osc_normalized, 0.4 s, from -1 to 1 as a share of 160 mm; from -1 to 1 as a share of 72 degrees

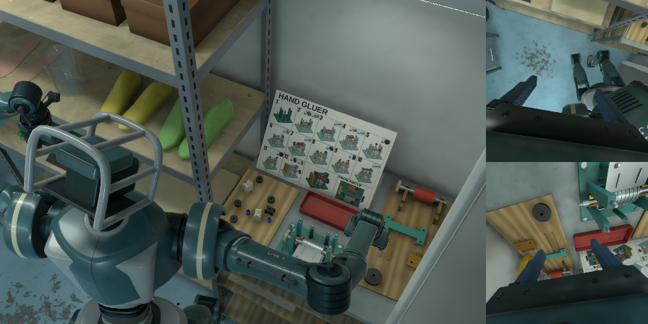R 234 -622 167, 32 -11 -94, 32 95 0, 87. L 229 221 432, 0 0 -100, -34 -94 0, 110. Base. Camera -501 -402 1421, 61 10 -79, 14 -99 -2

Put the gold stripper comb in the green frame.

[0.071, -0.397, -0.180, -0.006, -0.023, 0.006, -0.58, 0.000, 0.000, 0.000, 0.000, 0.000, 0.000, -1.00, 0.000, 0.000, 0.000]
